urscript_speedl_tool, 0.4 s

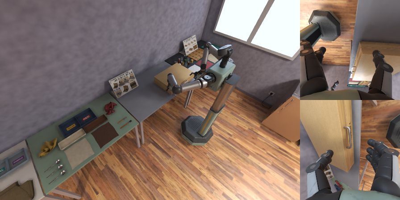R 627 1373 1608, -34 86 37, 58 50 -64, 88, tips 0 -54 145, 23 52 147, 0 52 147, -23 51 147. L 283 1384 1347, 18 97 16, -67 0 74, 124, tips 0 71 145, 23 -99 132, 0 -71 147, -23 -103 129. Base. Camera 1618, -1 76 65, 100 1 0

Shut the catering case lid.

speedl(in_tool([-0.002, -0.006, 0.009, 0.00, 0.00, 0.00]), a=5) # right
rq_move(8) # right
set_thumb([0.000, -0.036, 0.001]) # right
set_index([0.000, 0.030, 0.001]) # right
set_middle([0.000, 0.030, 0.001]) # right
set_ring([0.000, 0.030, 0.001]) # right
speedl(in_tool([0.000, 0.000, 0.000, 0.00, 0.00, 0.00]), a=5) # left
rq_move(0) # left
set_thumb([0.000, 0.006, 0.000]) # left
set_index([0.000, 0.000, 0.000]) # left
set_middle([0.000, 0.000, 0.000]) # left
set_ring([0.000, 0.000, 0.000]) # left
set_base([0.000, 0.000, 0.000])
